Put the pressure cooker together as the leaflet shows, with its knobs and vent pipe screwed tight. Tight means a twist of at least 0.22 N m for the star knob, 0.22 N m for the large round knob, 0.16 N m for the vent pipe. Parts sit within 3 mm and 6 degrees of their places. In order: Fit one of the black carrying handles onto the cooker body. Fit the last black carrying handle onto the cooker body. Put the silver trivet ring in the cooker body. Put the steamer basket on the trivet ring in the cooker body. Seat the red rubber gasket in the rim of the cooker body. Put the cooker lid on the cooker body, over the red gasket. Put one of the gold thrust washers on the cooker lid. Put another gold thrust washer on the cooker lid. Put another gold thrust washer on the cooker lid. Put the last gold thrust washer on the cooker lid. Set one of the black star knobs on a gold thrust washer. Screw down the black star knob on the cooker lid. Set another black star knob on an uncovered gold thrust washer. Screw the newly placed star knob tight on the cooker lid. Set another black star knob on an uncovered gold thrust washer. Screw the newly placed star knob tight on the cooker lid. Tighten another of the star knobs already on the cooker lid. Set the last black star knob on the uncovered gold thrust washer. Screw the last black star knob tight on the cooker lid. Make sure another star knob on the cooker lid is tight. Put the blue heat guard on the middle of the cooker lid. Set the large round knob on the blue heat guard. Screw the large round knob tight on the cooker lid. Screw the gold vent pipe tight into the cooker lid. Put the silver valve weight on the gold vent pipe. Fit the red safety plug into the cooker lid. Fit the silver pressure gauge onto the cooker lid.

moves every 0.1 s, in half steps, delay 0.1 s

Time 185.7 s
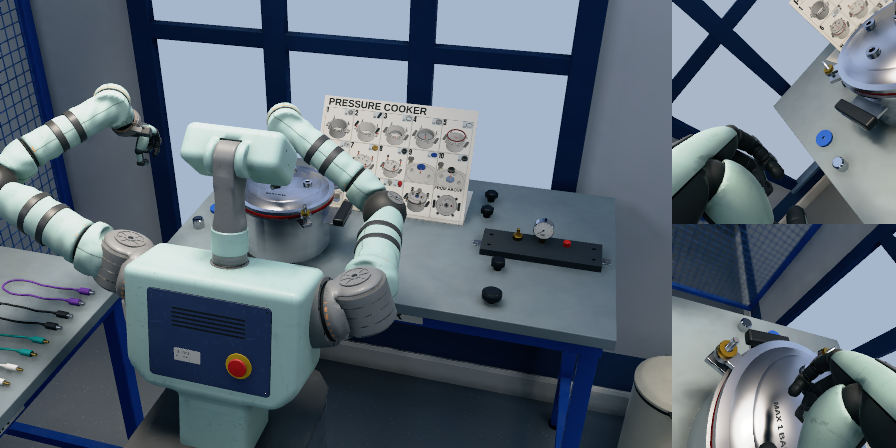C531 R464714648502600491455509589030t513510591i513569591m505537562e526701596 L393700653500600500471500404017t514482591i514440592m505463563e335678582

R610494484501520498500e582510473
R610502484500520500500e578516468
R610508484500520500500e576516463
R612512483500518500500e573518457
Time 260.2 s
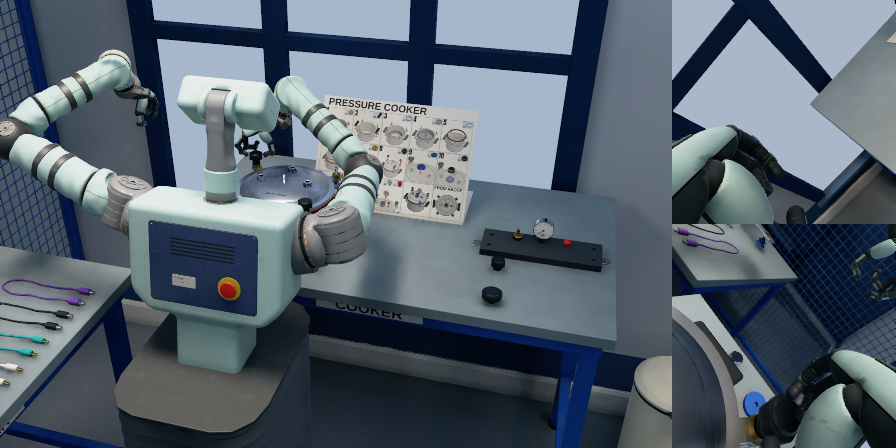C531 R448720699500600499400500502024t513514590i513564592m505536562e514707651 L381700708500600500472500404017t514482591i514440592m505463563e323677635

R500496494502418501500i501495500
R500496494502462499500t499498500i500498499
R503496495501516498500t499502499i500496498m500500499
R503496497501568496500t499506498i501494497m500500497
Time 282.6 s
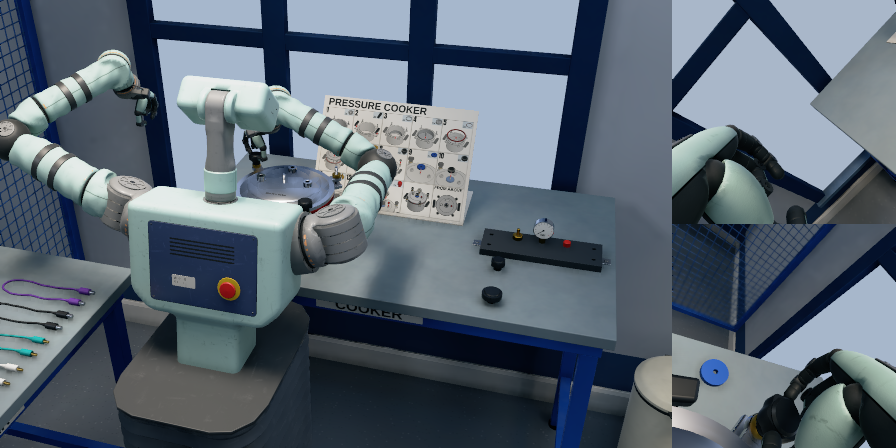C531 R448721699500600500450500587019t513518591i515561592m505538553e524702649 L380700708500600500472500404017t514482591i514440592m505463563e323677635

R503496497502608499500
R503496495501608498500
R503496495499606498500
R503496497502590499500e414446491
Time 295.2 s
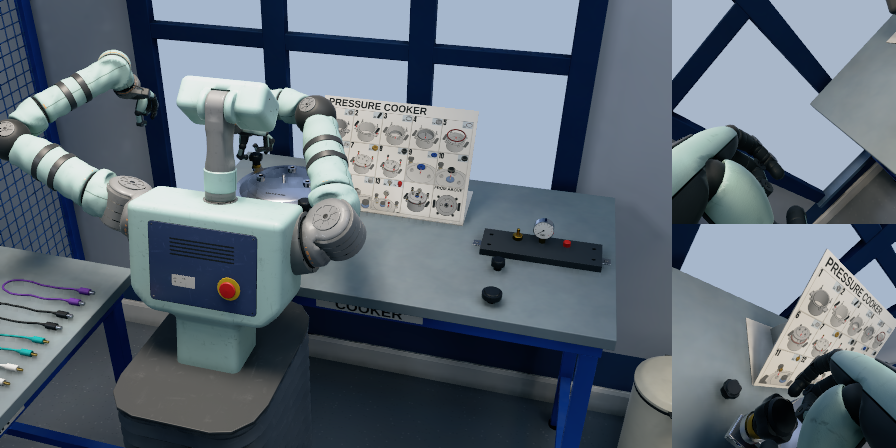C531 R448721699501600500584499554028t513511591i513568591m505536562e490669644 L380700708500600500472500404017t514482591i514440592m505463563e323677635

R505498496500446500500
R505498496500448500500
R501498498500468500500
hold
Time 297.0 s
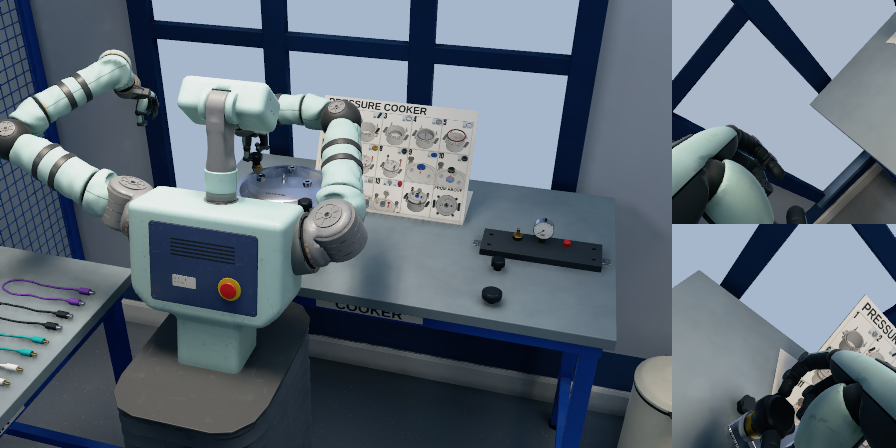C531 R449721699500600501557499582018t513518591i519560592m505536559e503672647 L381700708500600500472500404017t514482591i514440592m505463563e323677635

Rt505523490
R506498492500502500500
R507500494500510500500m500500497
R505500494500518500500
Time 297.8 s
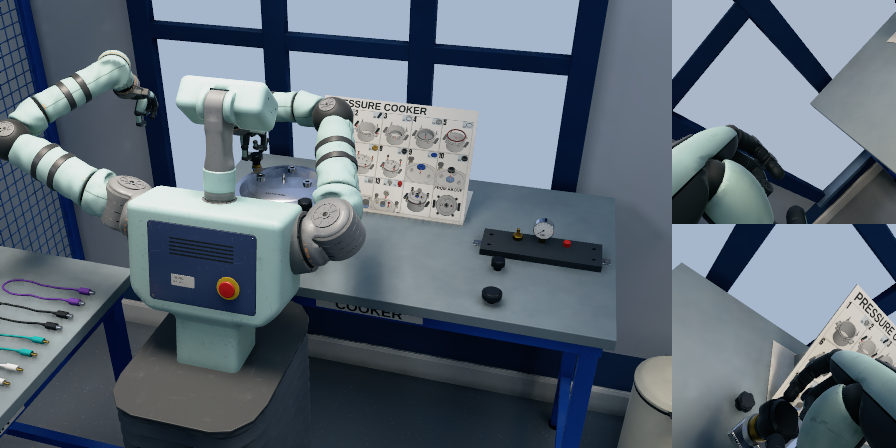C531 R448721700500600500567500574018t510518591i515560592m505536554e500670646 L380700708500600500472500404017t514482591i514440592m505463563e323677635

R506500492500522500500
R504500493500522500500
R504500493500524500500
R506500492500524500500
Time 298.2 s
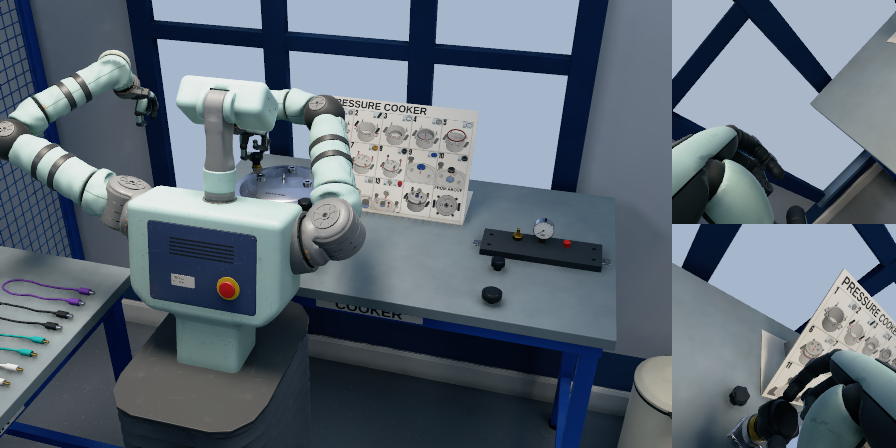C531 R448721700500600500577500564018t509518591i515560592m505537553e495669645 L380700708500600500472500404017t514482591i514440592m505463563e323677635

R505500490500524500500e475506499
R505500490502522499500t511524489
R503500495502514499500
hold
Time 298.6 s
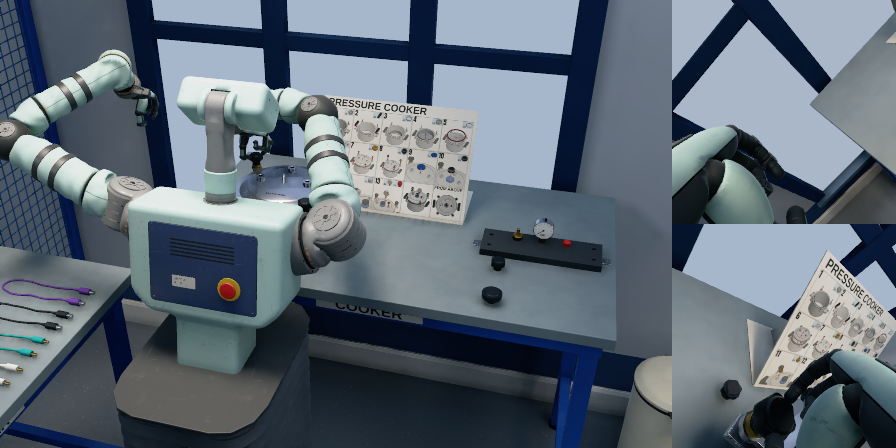C531 R449721699500600501585499552018t511518591i514559591m505537553e491668644 L381700707500600500472500404017t514482591i514440592m505463563e323678635

hold
hold
hold
R501498498500500500500
hold
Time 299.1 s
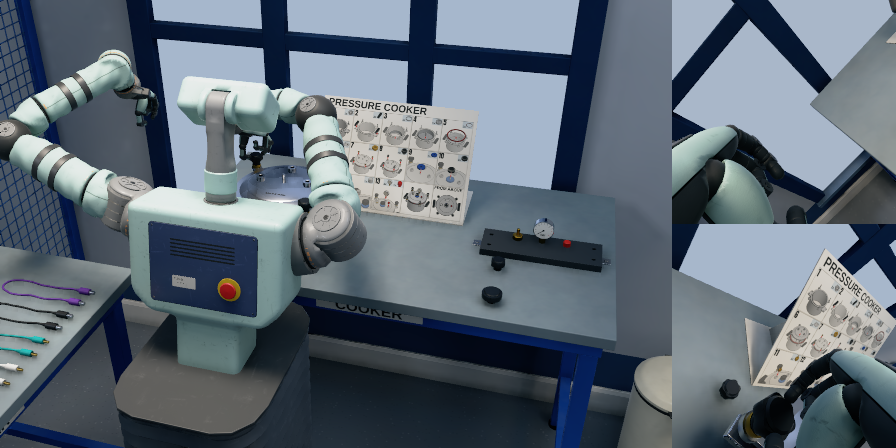C531 R449721699500600501586499552018t511518591i514559592m505537553e490668644 L381700707500600500472500404017t514482591i514440592m505463563e323678635

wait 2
Rt506515494i502486494
Rt501503499i500497499
Rt500499500i500501500
Rt500498500i500502500
Rt500497500i500502500
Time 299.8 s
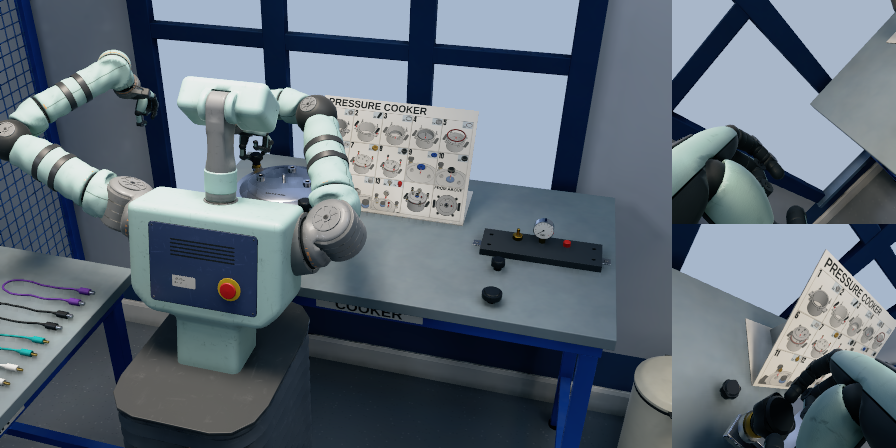C531 R449721699500600501585499552018t511518591i514560591m505537553e490668644 L381700708500600500472500404017t514482591i514440592m505463563e323678635

Rt500497500i499502500
Rt500494500i499506500m500499503
Rt501496500i499506500m500500505
R501496498i500504500m500500505
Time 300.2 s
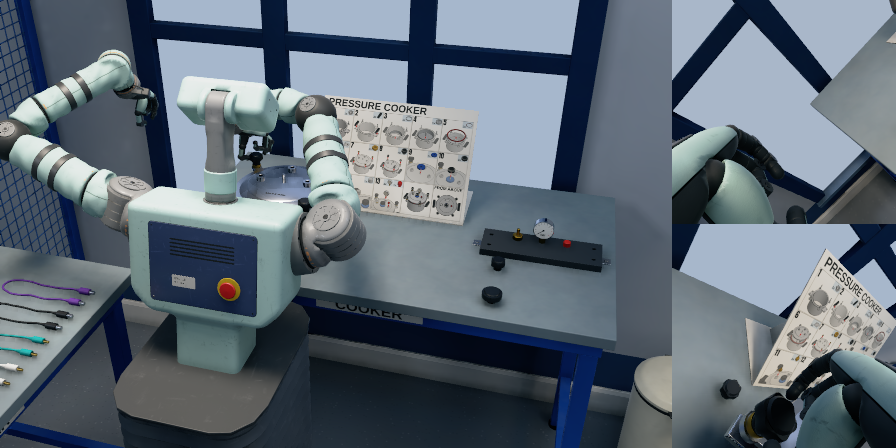C531 R449721699501600500586499552026t511512591i513565592m505537555e490668644 L380700708500600500472500404017t514482591i514440592m505463563e323678635

Rt502500500i500501500m500500505
Rt502500499m500500504
Rm500500503
Rm500500502
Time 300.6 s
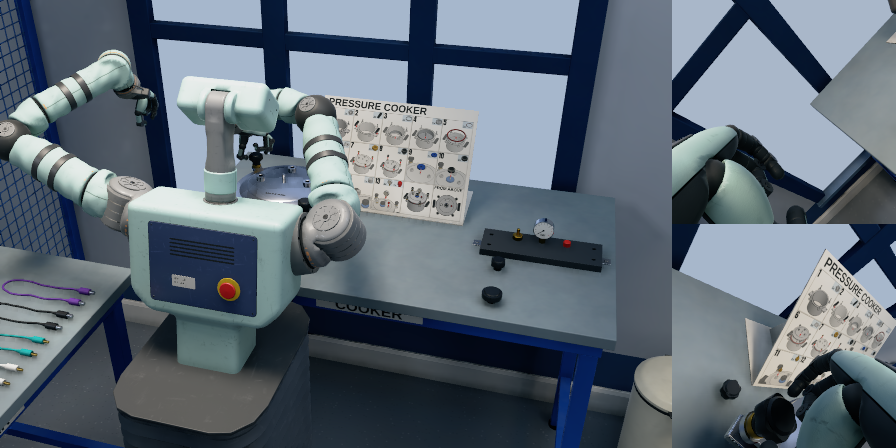C531 R449721699501600500586499552028t513511591i513567591m505537561e490668644 L380700708500600500472500404017t514482591i514440592m505463563e323678635

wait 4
R503498495500502500500
hold
hold
R501498498500476500500
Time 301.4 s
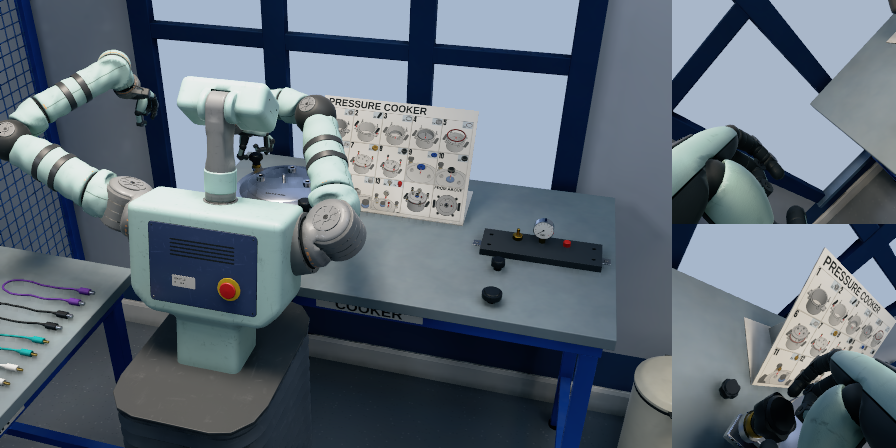C531 R449721699501600500586499551028t513511590i513567591m505537562e490668644 L381700708500600500472500404017t514482591i514440592m505463563e323678635

R501498498500452500500
R502498499500444500500
R502498499500448500500
R501496498501468502500
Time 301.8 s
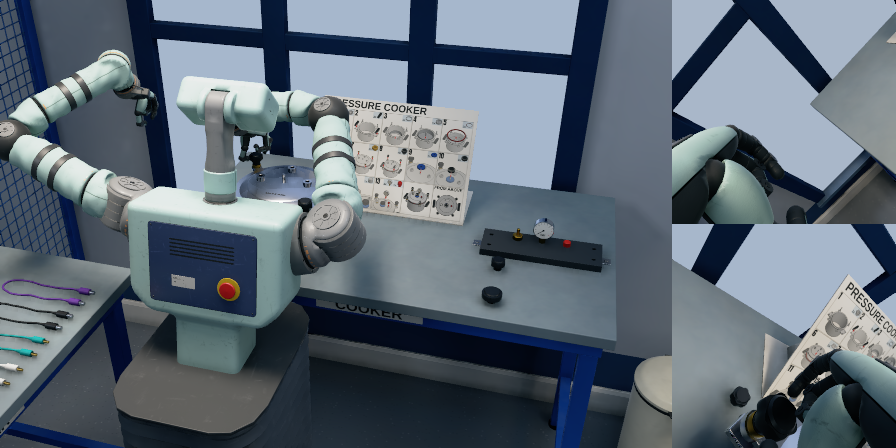C531 R449721699501600500568499573028t513511590i513567591m505537562e499670646 L381700708500600500472500404017t514482591i514440592m505463563e323678635

R501496496
hold
Rt500502500i500497500
R501496498500500500500t500505500i500495500
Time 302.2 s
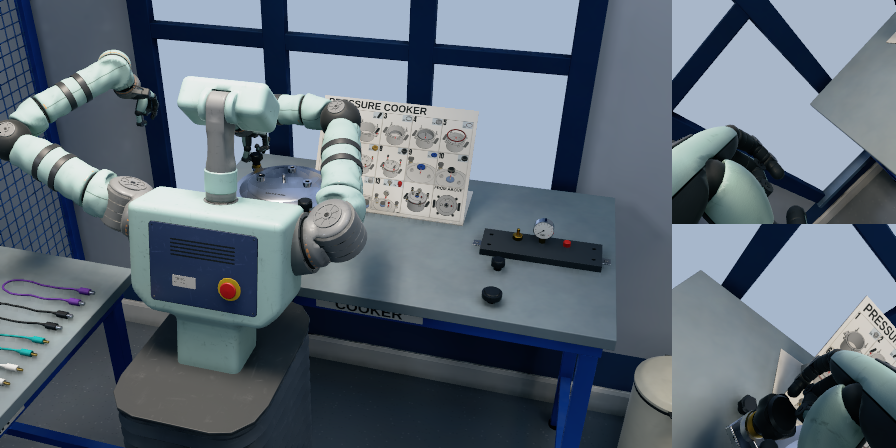C531 R449721699500600501557499582028t513511590i513567591m505537562e503672647 L380700708500600500472500404017t514482591i514440592m505463563e323678635

hold
Ri501495500
Rt501502500i501495500
Ri501495500
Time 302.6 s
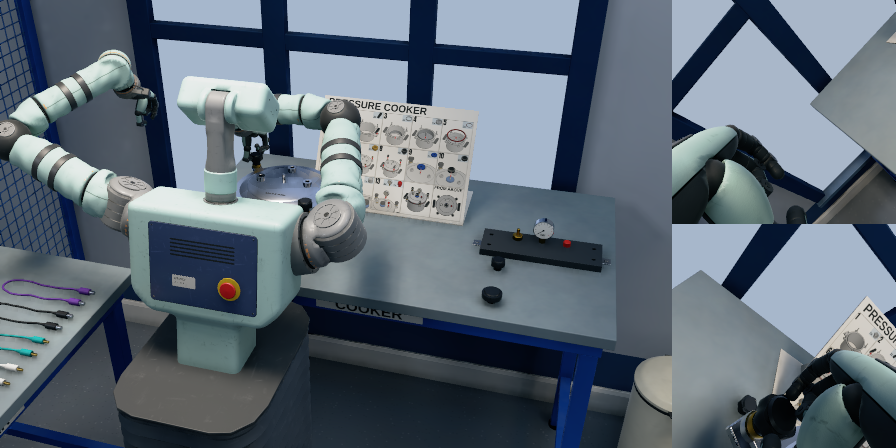C531 R449721699500600501557499582021t513516590i514562592m505537562e503672647 L381700708500600500472500404017t514482591i514440592m505463563e323678635

Rt500498500i500499500
R501498496t500506498i501491496m500500499
Rt501516496i503483492m500500497
Rt502522493i504478488
Rm500500497
Rt502523491i504476487m500500497
hold
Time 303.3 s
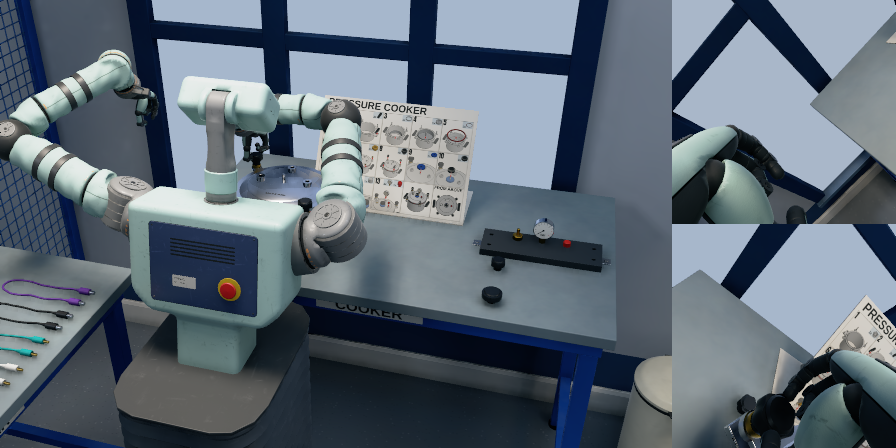C531 R449721699500600500557500582018t515518591i516560592m505537559e503672646 L381700707500600500472500404017t514482591i514440592m505463563e323678635

Rm500500497
hold
R501500496500508500500
R501500496500516500500t503523490i505476486m500500498
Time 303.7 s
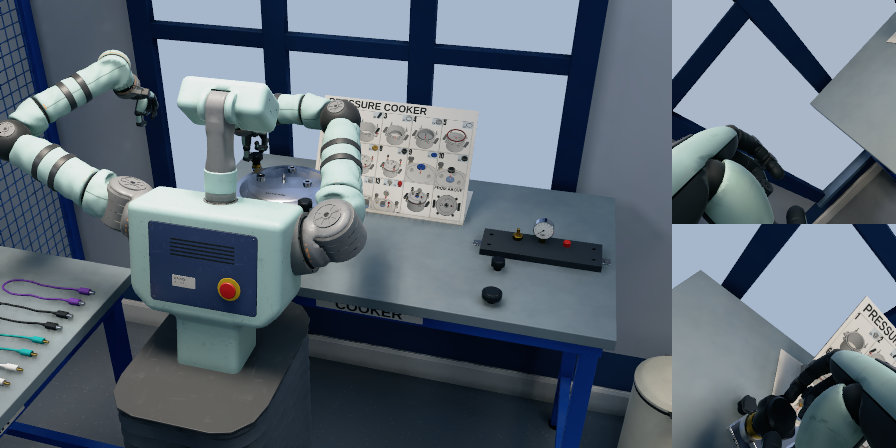C531 R449721699500600500557500582018t513518591i514560592m505537555e503672646 L380700708500600500472500404017t514482591i514440592m505463563e323678635

R501500496500518500500
R503500495500520500500
R503500495502520499500t506523489m500501499
R502500493502520499500
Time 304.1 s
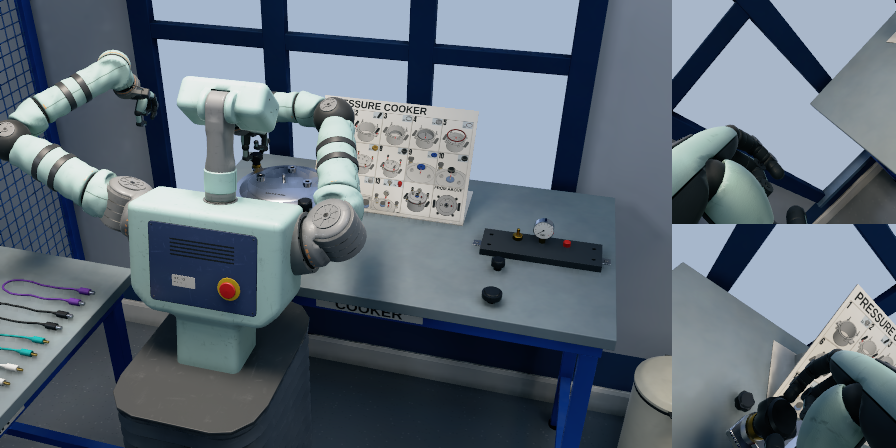C531 R449721699500600500567500575018t510518591i515560592m505537554e499670646 L380700708500600500472500404017t514482591i514440592m505463563e323678635

R502500493500522500500
R502500493500522500500
R504500493500522500500
R504500493500522500500e475504499
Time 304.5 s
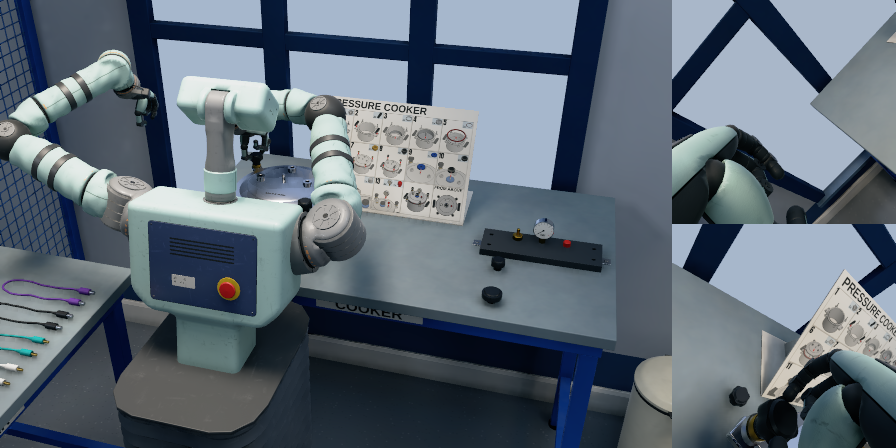C531 R448721699500600500576500565018t507518591i516560592m505538553e495669645 L380700708500600500472500404017t514482591i514440592m505463563e323678635

R504500491500522500500t512523489
R504500491500522500500
hold
hold
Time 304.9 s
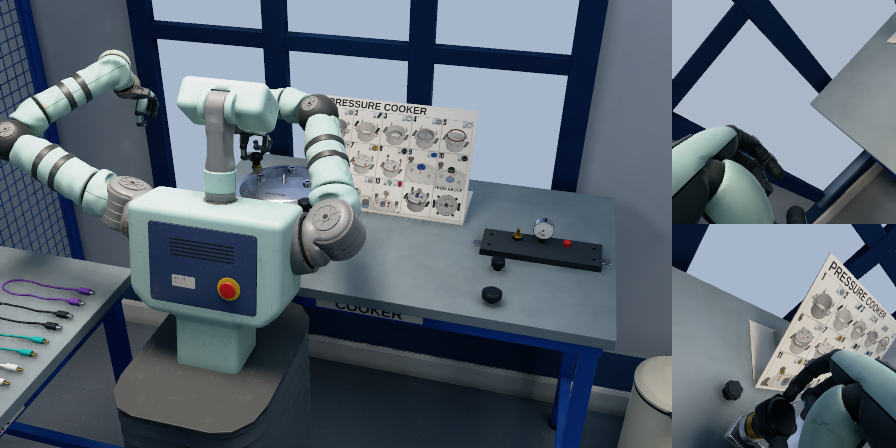C531 R449721699500600500585500553018t508518591i515559592m505538553e491668644 L381700708500600500472500404017t514482591i514440592m505463563e323678635

hold
R499498498500500500500t510523489i504478488
hold
hold
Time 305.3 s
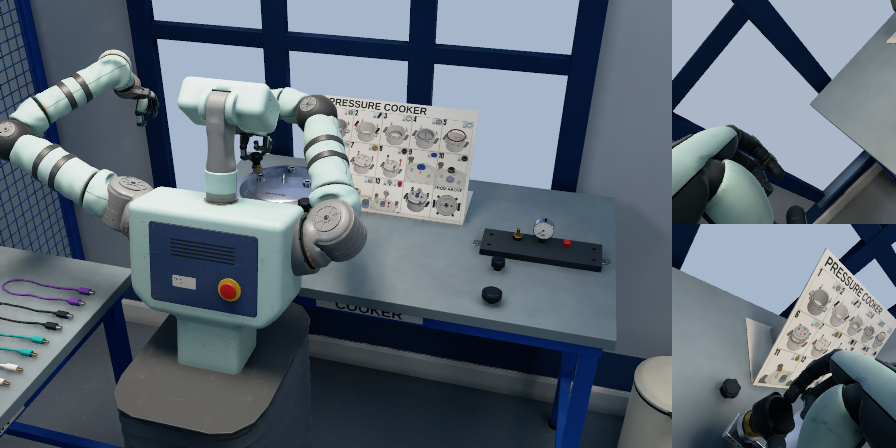C531 R449721698500600500585500553017t509518591i514559592m505538553e490668644 L381700707500600500472500404017t514482591i514440592m505463563e323678635

hold
Rt509521491i503480490
Rt504509497i500491497
Rt500499500i501500500
Ri501501500
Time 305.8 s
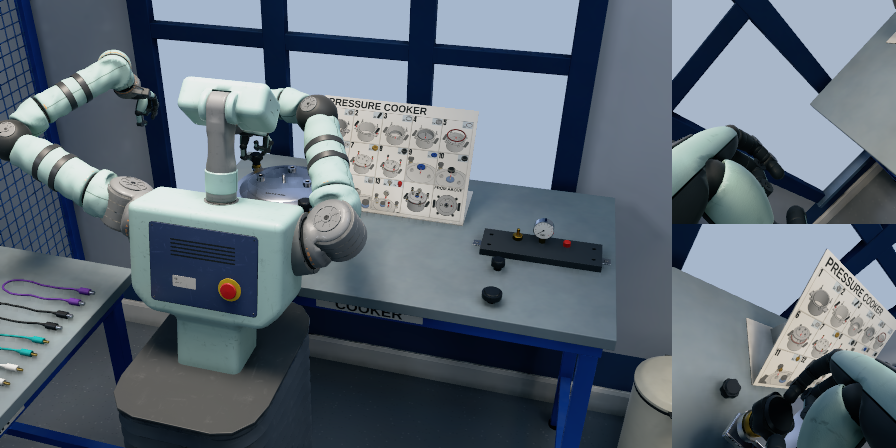C531 R449721698500600500585500553017t509519591i514559592m505538553e490668644 L381700708500600500472500404017t514482591i514440592m505463563e323678635

Rt501497500i501502500
Rt501497500i500502500
Rt500495500i499504500
Rt501495500i498507500m500499504
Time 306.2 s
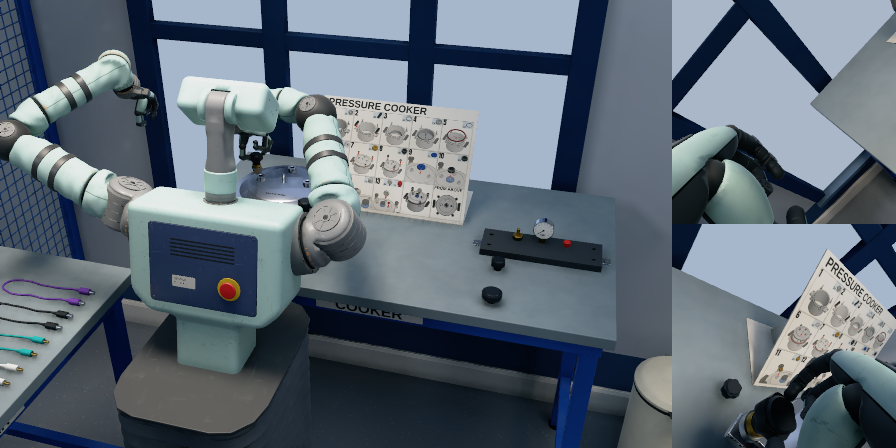C531 R449721699500600500585500552021t509516591i515562592m505538553e490668644 L380700708500600500472500404017t514482591i514440592m505463563e323678635

Rt502497499m500498506
Ri499502499m500499506
Rt503500499m500500505
Rt502500500
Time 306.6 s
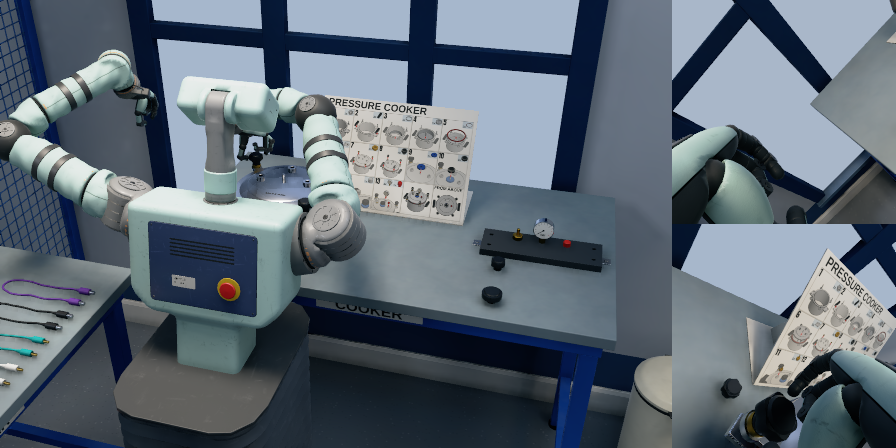C531 R449721699500600500585500552028t511512591i513568592m505536558e490668644 L380700708500600500472500404017t514482591i514440592m505463563e323678635

Rm500500502
hold
Rm500500501
hold
R501498498500484500500
R501498498502460499500
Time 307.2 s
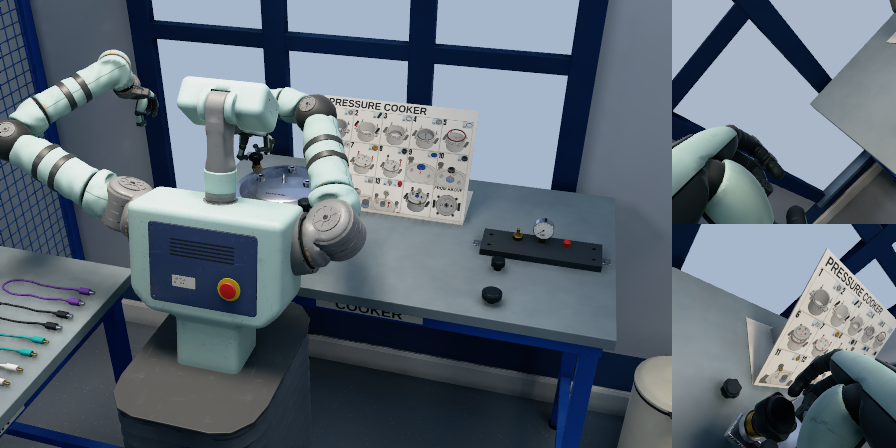C531 R449721699500600500585500552028t513512591i513568591m505536562e490668644 L381700708500600500472500404017t514482591i514440592m505463563e323678635

R503498497502446499500
R503498497500446500500
R501496498500464500500
R499498498500486500500
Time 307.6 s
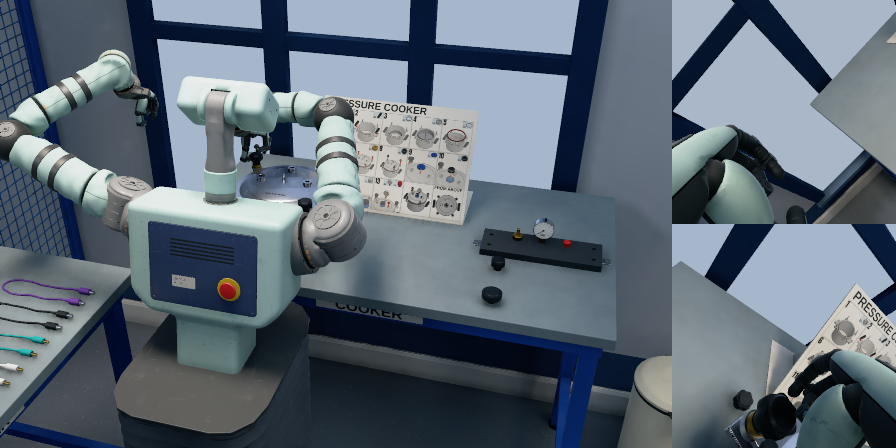C531 R449721699501600501562499579028t513512591i513568591m505536562e501671646 L381700708500600500472500404017t514482591i514440592m505463563e323678635

hold
Rt500501500i500498500
R503496497t501505500i501495500
hold
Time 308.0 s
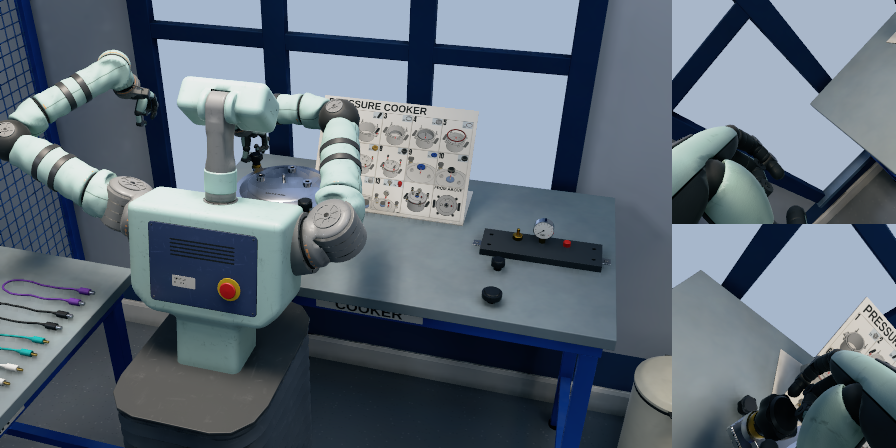C531 R448721699501600501557499582027t513512591i513567591m505536562e503672646 L380700708500600500472500404017t514482591i514440592m505463563e323678635

Ri501495500
Rt500502500i500495500
Ri500495500
Rt500499500i500498500
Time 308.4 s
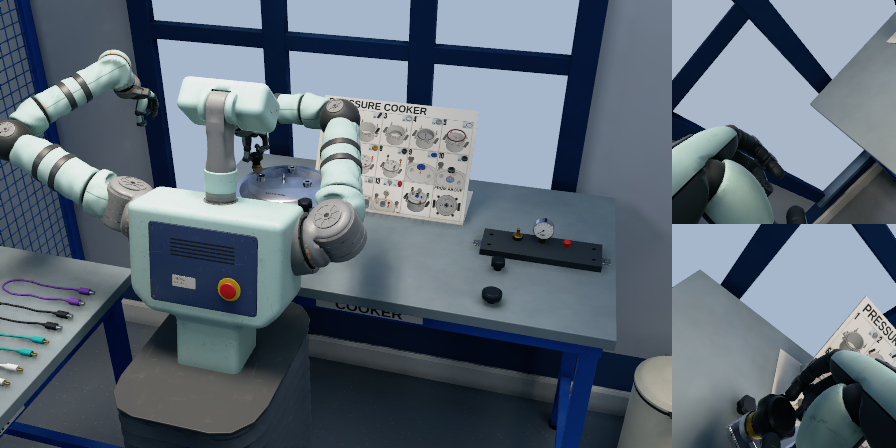C531 R449721699501600501557499582020t514516591i514561591m505536562e503672646 L381700708500600500472500404017t514482591i514440592m505463563e323678635

Rt501509497i502490496m500500498
Rt501518494i503482491m500500497
Rt502521492i504480489
Rm500500497
Rt503523491i505477488
Rm500500497
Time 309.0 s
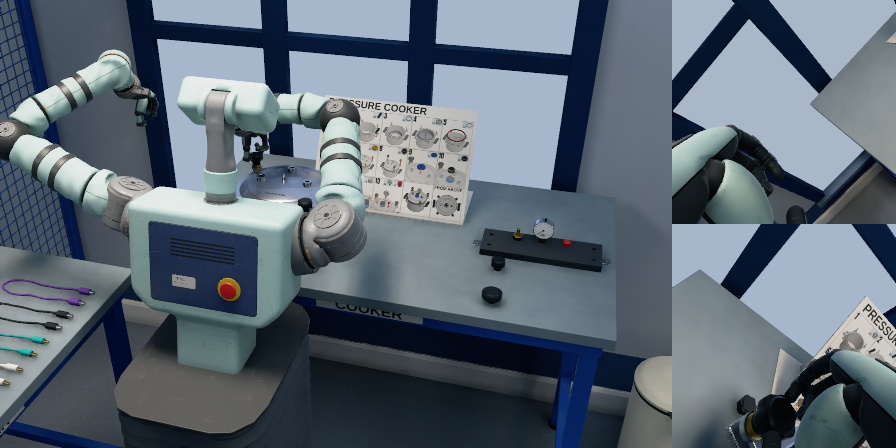C531 R449721699501600501557499582018t514517591i514560591m505536559e503672646 L381700708500600500472500404017t514482591i514440592m505463563e323678635

Rt502523490
hold
R501500496500506500500i505477487m500500498
R501500496500514500500
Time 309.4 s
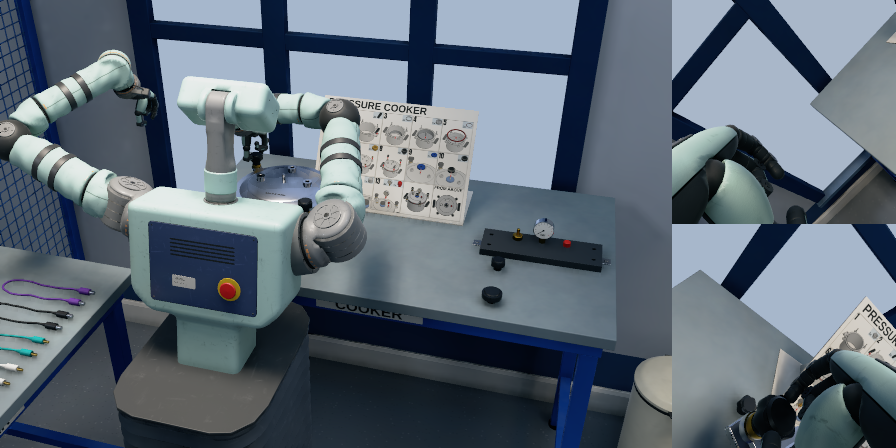C531 R449721699501600501557499582018t514518591i514560592m505536556e503672646 L381700708500600500472500404017t514482591i514440592m505463563e323678635

R501498496500518500500
R501498496500520500500m500501498
R502500493500520500500
R502498493501520502500
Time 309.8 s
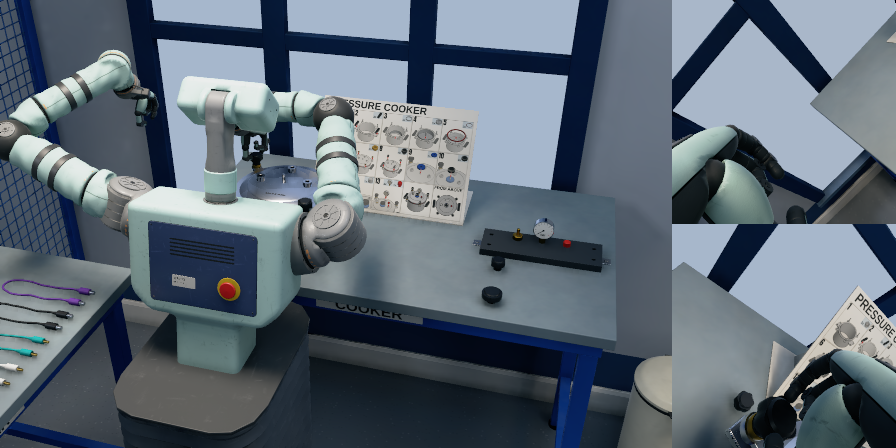C531 R449721699501600500566500575018t511518591i514560592m505537554e499670646 L380700708500600500472500404017t514482591i514440592m505463563e323678635

R502498493500522500500
R502500493502522499500
R504500493502522499500t509523489
R504500493500522500500
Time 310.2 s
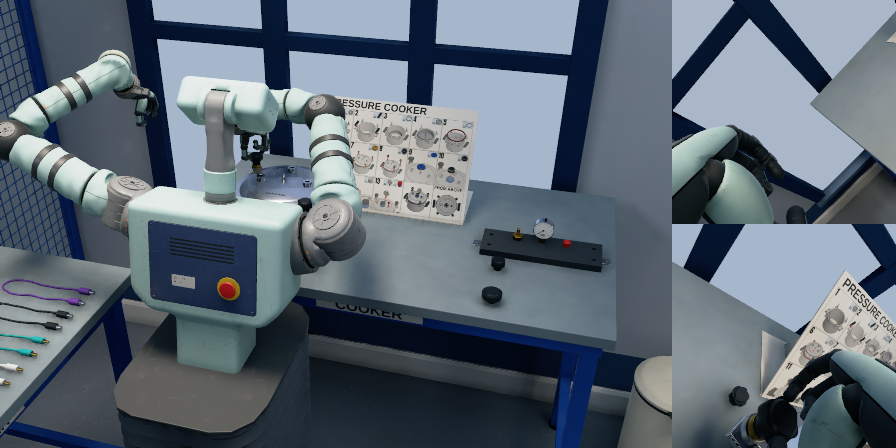C531 R448721699501600500576499565018t507518591i515560592m505537553e494668645 L380700708500600500472500404017t514482591i514440592m505463563e323678635

R504500493500522500500
R504500493501522502500
R504500491501516502500t513523489
hold
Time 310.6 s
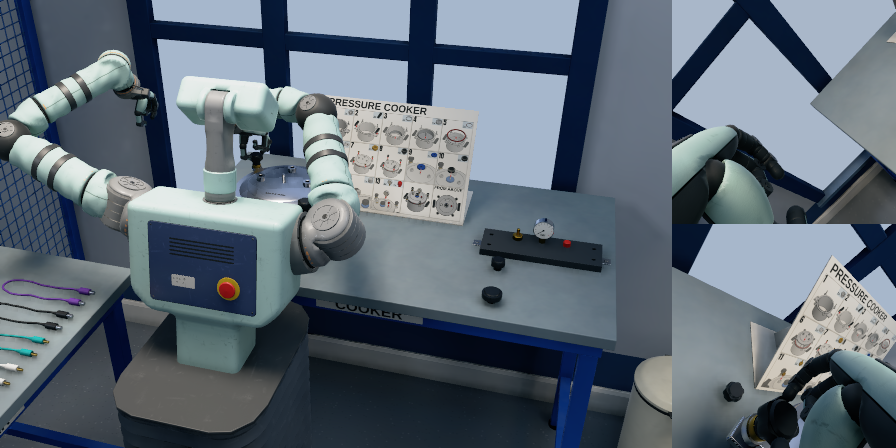C531 R448721700500600500584500554018t505518591i516560592m505537553e490667644 L380700708500600500472500404017t514482591i514440592m505463563e323678635

hold
R503496495500500500500t515523489
hold
hold
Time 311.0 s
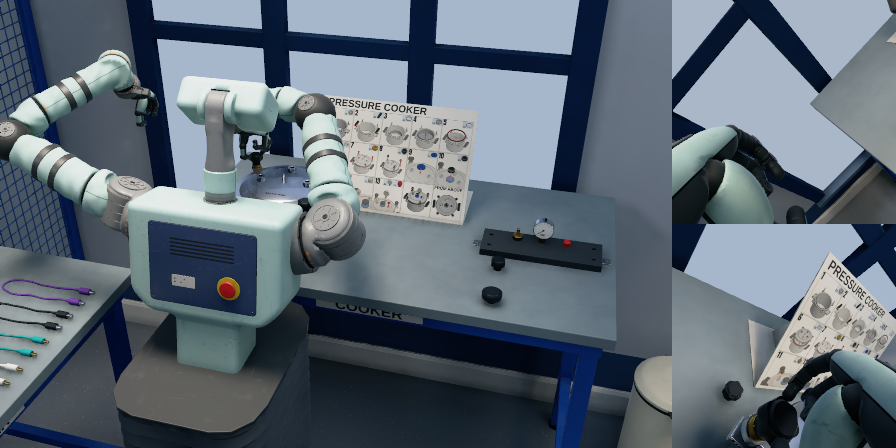C531 R448721700500600500584500554018t506518591i516560592m505537553e490667644 L380700708500600500472500404017t514482591i514440592m505463563e323678635

hold
R501496496500500500500t515524488
hold
hold
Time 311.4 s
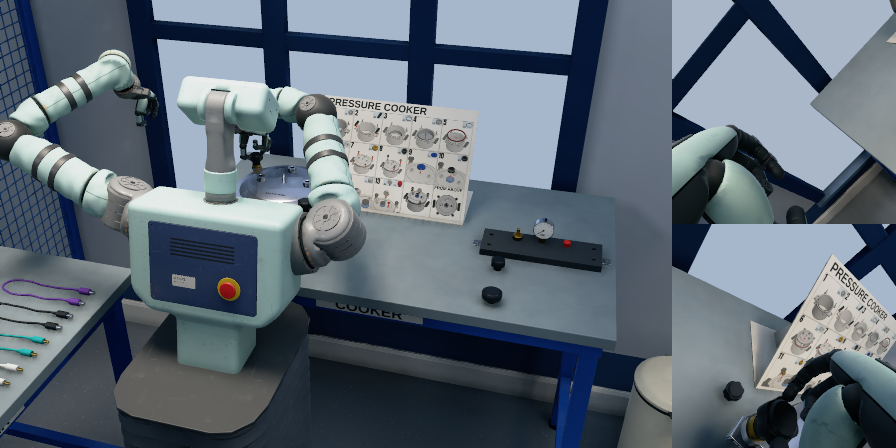C531 R448721699500600500583500556018t506518591i516560592m505537553e490668644 L381700708500600500472500404017t514482591i514440592m505463563e323678635

Rt516524487
hold
Rt510515495i501486494
Rt501501500i500498500
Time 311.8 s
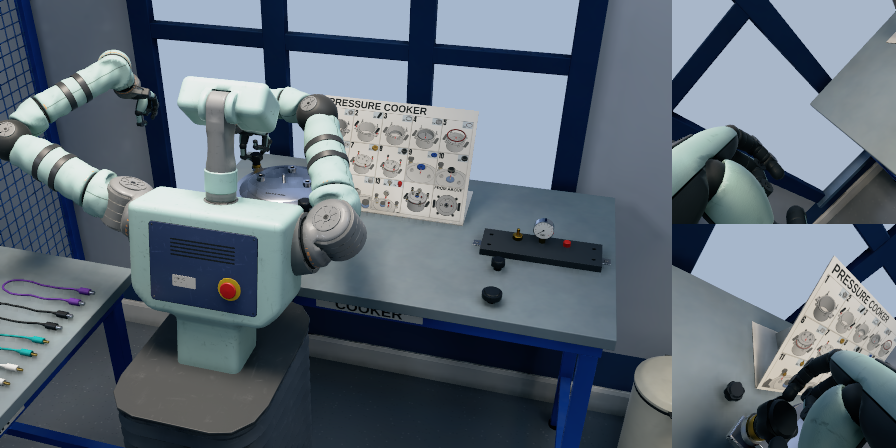C531 R448721699500600499582500557018t507518591i516560592m505537553e491668644 L381700708500600500472500404017t514482591i514440592m505463563e323678635

Rt499499500i500501500
Rt499498500i499502500
Rt499497500i499502500
R503498497t500497500i500502500
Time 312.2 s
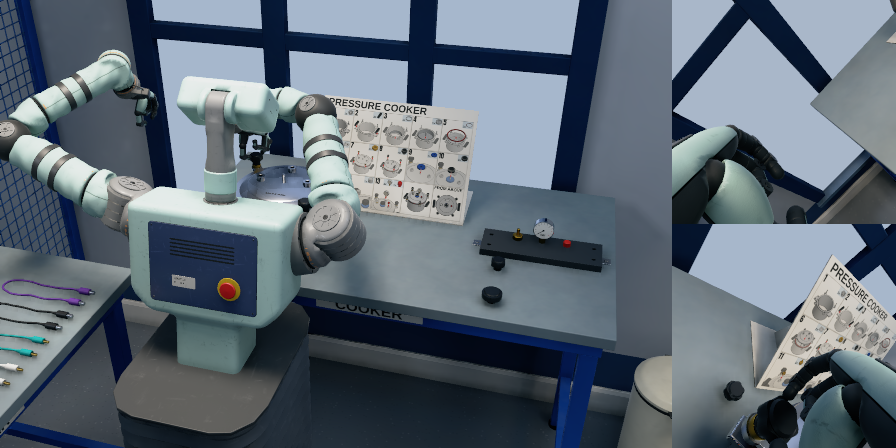C531 R448721699500600500583500555020t506517591i516561592m505537553e490668644 L380700708500600500472500404017t514482591i514440592m505463563e323678635

Rt502495499i499506499m500499503
Rt503496499i498506499m500499506
Rt505497499i498503499m500499506
Rm500500505
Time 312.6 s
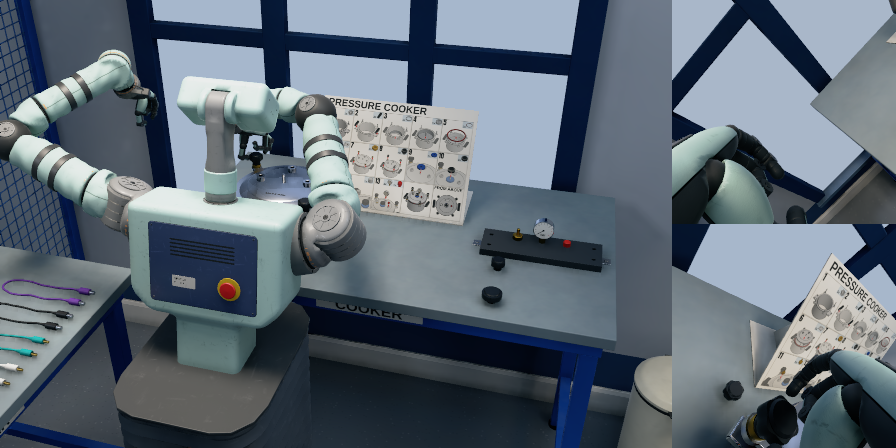C531 R448721699500600500584500555027t508512591i514568591m505536557e490668644 L381700708500600500472500404017t514482591i514440592m505463563e323678635

Rt503500500m500500504
Rt502500500
hold
hold
R505480494502508499500e491498498 L516504497500508500500t499504500i499495499
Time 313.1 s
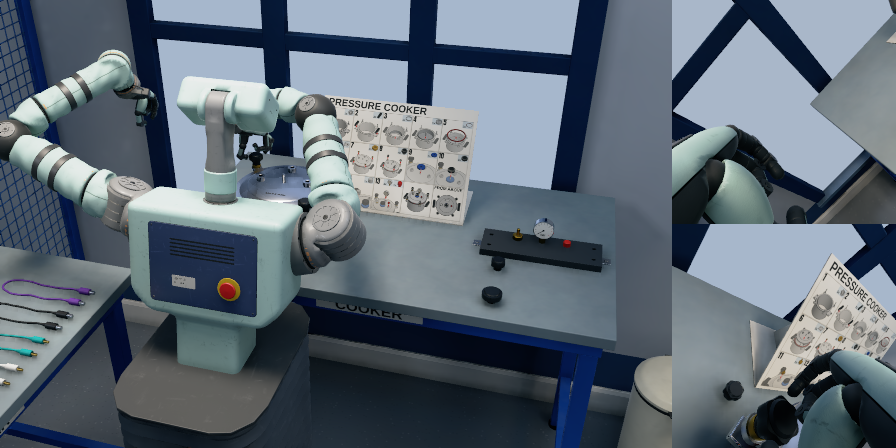C531 R448721699500600500584500555028t512511590i513567591m505536562e490668644 L380700708500600500472500404017t514482591i514440592m505463563e323678635

R512466490502510499500e503492495 L534514501500516500500t499508500i499491499
R540466480500498500500 L551526504500526500500
R571470471500488500500 L568534503500534500500
R594472465500484500500 L578536504500536500500i500499500
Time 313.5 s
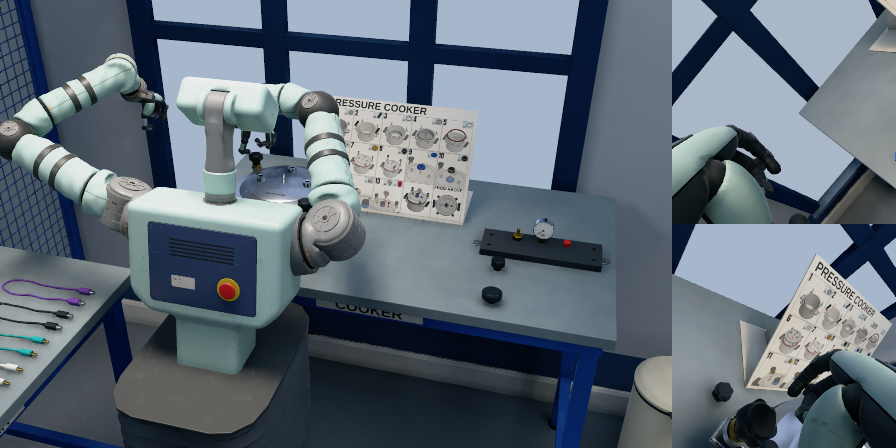C531 R452716697500600500585499553028t513511590i513567591m505536562e494665643 L387704708500600500461500408028t513488591i513432591m505463563e325679639

R603474462500484500500 L580534504502538499500
R603472462498484501500 L576530503502538499500
R602470462498482499500 L572528504500536500500
R600466465498482499500 L573528506500536500500
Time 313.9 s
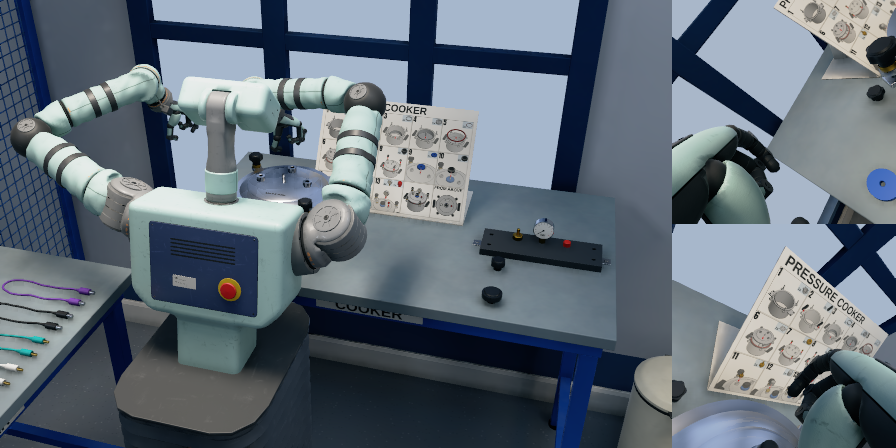C531 R473710690500600501578500563028t513511590i513567591m505536562e519659637 L404712710500600500437500423030t513490591i513431591m505463563e330684651

R603466466498482499500 L576528505499538498500
R605466466499482498500 L576532505499538498500
R605468468499482498500e597528439 L574534504502536499500
R605474468498482501500e592540436 L570538503502536499500
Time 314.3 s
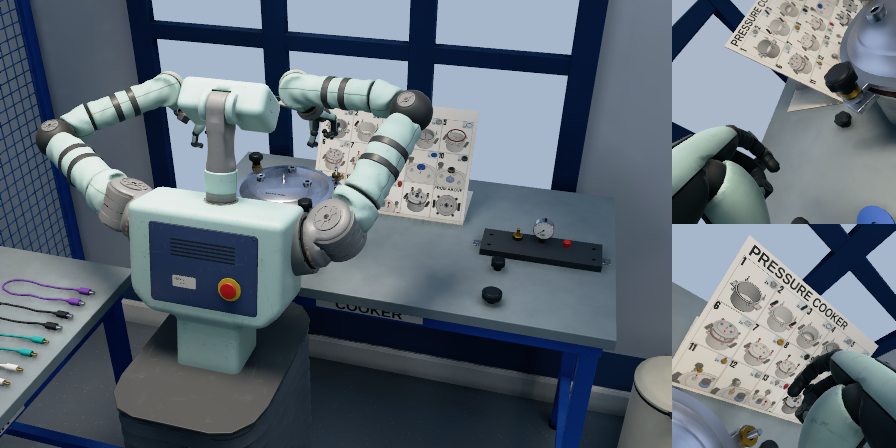C531 R495703683500600501568499573028t513511590i513567591m505536562e543659624 L420719712500600499417500444030t513490591i513431591m505463563e339690663

R607480465498482501500 L568540503502538499500
R607484465498482499500 L566544504500538500500
R607488465499482498500 L563544503500536500500
R604490464500482500500 L561544503502536499500
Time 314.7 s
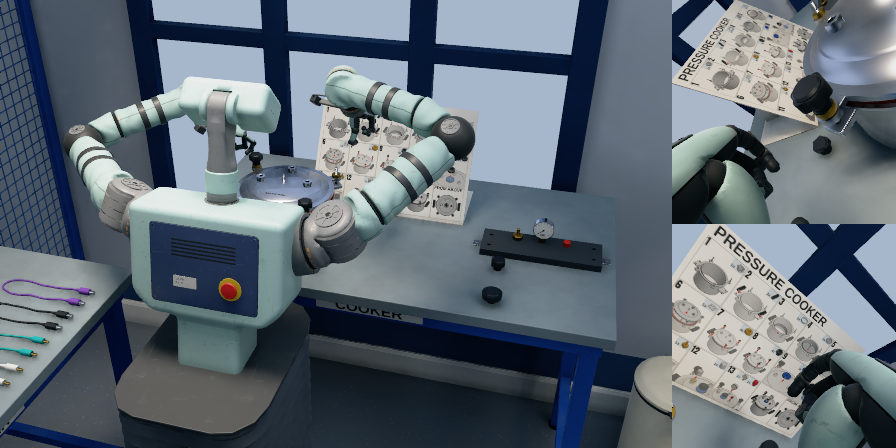C531 R519699676500600501557500582028t513511590i513567591m505536562e562668608 L435729713500600500405500470030t513490591i513431591m505463563e350699673

R603488460500482500500 L561542503502536499500
R600486457499482498500 L566542504500538500500
R597484453499482498500 L573544506499538498500
R594482452498482501500 L573544506501536498500
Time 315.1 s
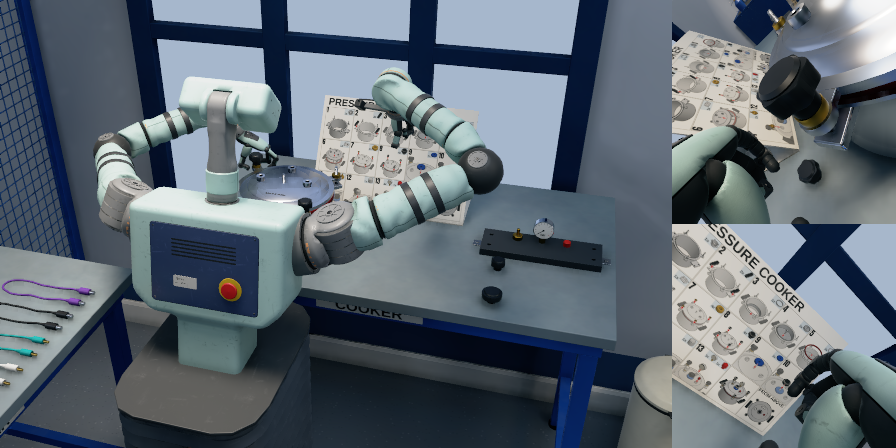C531 R539698669499600501546499589028t513511590i513567591m505536562e572675586 L448738714500600500400499494030t513490591i513431591m505463563e365708680

R589480454498484501500 L568540505502534499500
R564482463499488498500 L553530503502528499500
R538488474499492498500 L536520502502520499500
R515492487 L517508501502510499500
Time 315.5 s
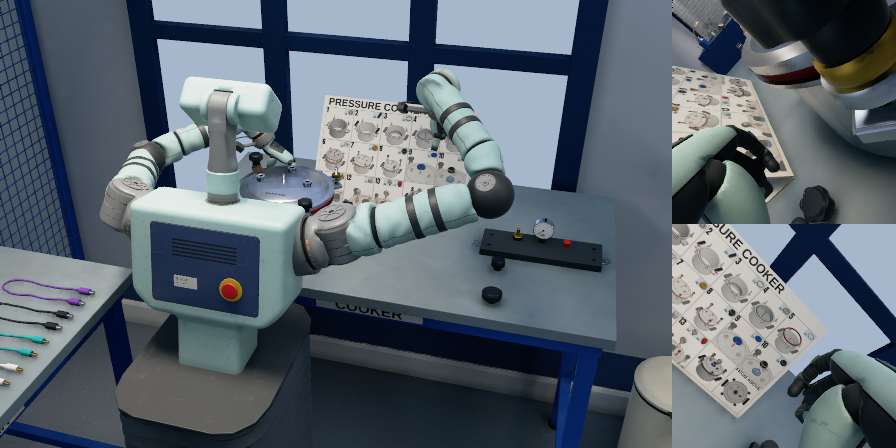C531 R561694659499600501534500594028t513511590i513567591m505536562e573677570 L465748716500600499403500524030t513490591i513431591m505463563e383714684

R501494496
hold
R498496499
hold
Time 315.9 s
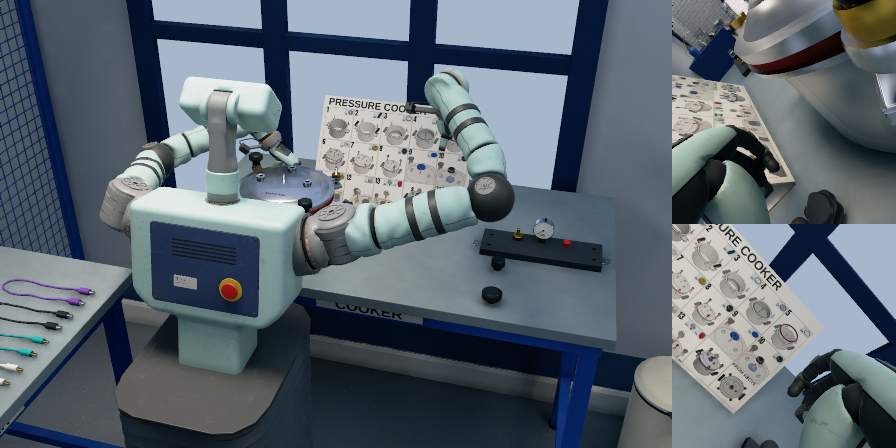C531 R563693657500600500532500595028t513511590i513567591m505536562e572677568 L467750716500600500404500529030t513490591i513431591m505463563e387715684

hold
R496498499
R492498500
hold
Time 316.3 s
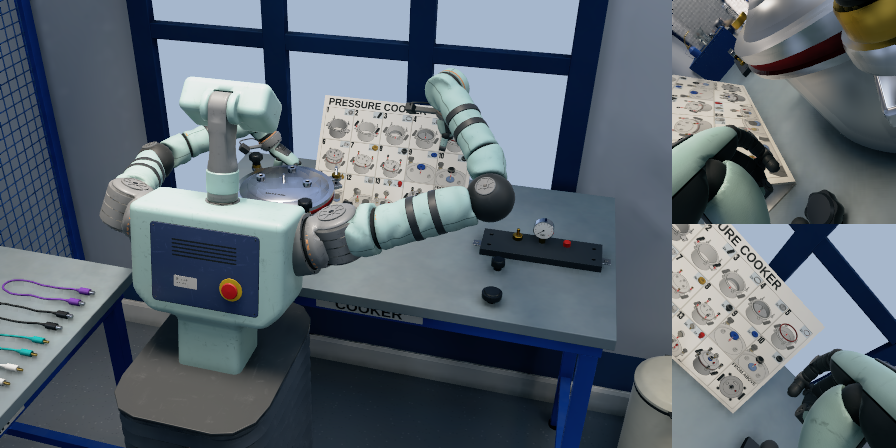C531 R563693657500600500532500595028t513511590i513567591m505536562e572677568 L467750716500600500404500528030t513490591i513431591m505463563e387715684

hold
hold
L496512499
L496528499
